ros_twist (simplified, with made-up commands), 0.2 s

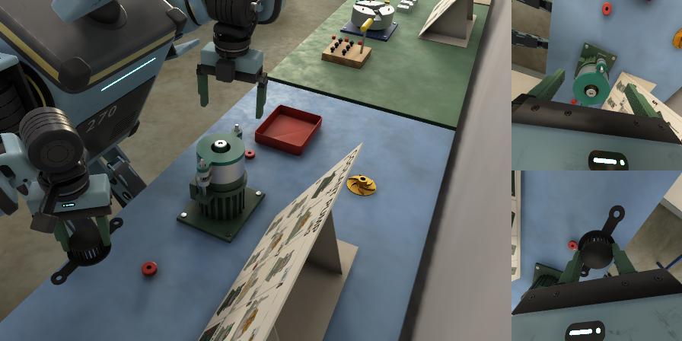R 334 -325 148, 0 0 -100, -76 -65 0, 52. L 405 35 241, -1 0 -100, 99 17 -1, 110. Base. Camera 793 -614 707, -34 68 -65, 88 47 3

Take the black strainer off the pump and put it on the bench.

right_twist: {linear: {x: -0.057, y: -0.194, z: -0.110}, angular: {x: 0.00, y: 0.00, z: 0.00}}
right_gripper: {position: 0.043}
left_twist: {linear: {x: 0.033, y: -0.182, z: 0.005}, angular: {x: -0.01, y: 0.00, z: -0.47}}
left_gripper: {position: 0.110}
cmd_vel: {linear: {x: 0.000, y: 0.000}, angular: {z: 0.00}}
